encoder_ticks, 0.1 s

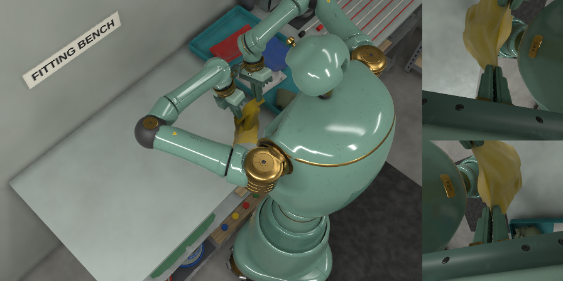R joints 99 29 -96 120 139 -92 26, 327 -53 1073, -36 14 -92, 93 -1 -36, 4. L joints 99 28 -94 119 140 -94 27, 328 48 1077, -36 -13 -92, -93 1 36, 2. Torso joints 396. Base. Camera -161 704 2330, 34 -36 -87, -72 -69 1
3180,2384,959,3415,3630,1001,2349,4,3172,2368,977,3402,3641,978,2354,2,396,0,0,2048

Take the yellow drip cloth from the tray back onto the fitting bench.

3137,2384,947,3421,3597,1022,2341,5,3136,2370,962,3412,3607,998,2355,4,396,0,0,2048
